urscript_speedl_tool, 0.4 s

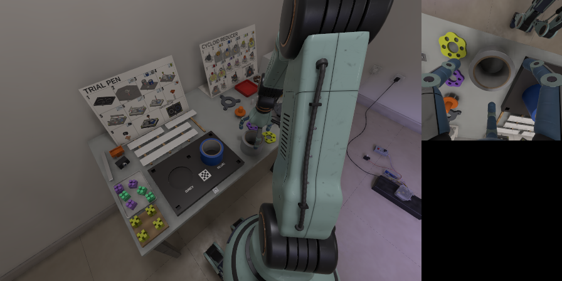R 197 603 489, 0 100 0, -91 0 -41, 121, tips 0 -69 147, 59 34 147, -59 34 147. Base. Camera 711, 0 80 60, 100 0 0

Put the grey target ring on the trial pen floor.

speedl(in_tool([0.002, 0.003, 0.081, 0.00, 0.00, 0.00]), a=5)
rq_move(36)
set_thumb([0.000, 0.000, 0.000])
set_index([0.000, 0.000, 0.000])
set_middle([0.000, 0.000, 0.000])
set_base([0.000, 0.000, 0.000])
